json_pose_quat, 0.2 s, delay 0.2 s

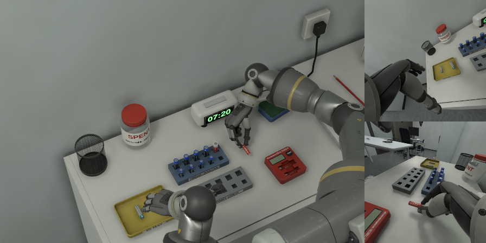R 466 -481 34, -37 39 -84, 72 70 0, 0, tips 13 30 105, 13 48 106, 6 37 57, -9 34 51, -18 34 46. L 555 -101 211, 0 0 -100, -92 39 0, 81, tips 13 10 103, 18 -89 104, 3 -89 105, -11 -90 102, -24 -88 86. Camera 293 555 1472, 20 -58 -79, -95 -31 -1
{"right": {"position": [0.466, -0.481, 0.034], "rotation": [0.257, -0.373, -0.885, -0.109], "gripper": 0.000, "thumb": [0.013, 0.030, 0.105], "index": [0.013, 0.048, 0.106], "middle": [0.006, 0.037, 0.057], "ring": [-0.009, 0.034, 0.051], "little": [-0.018, 0.034, 0.046]}, "left": {"position": [0.555, -0.101, 0.211], "rotation": [0.002, 0.554, -0.833, 0.000], "gripper": 0.081, "thumb": [0.013, 0.010, 0.103], "index": [0.018, -0.089, 0.104], "middle": [0.003, -0.089, 0.105], "ring": [-0.011, -0.090, 0.102], "little": [-0.024, -0.088, 0.086]}}

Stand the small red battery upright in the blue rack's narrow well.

{"right": {"position": [0.470, -0.475, 0.059], "rotation": [0.156, -0.357, -0.917, -0.088], "thumb": [0.014, 0.036, 0.103], "index": [0.014, 0.043, 0.104], "ring": [-0.009, 0.035, 0.051]}}
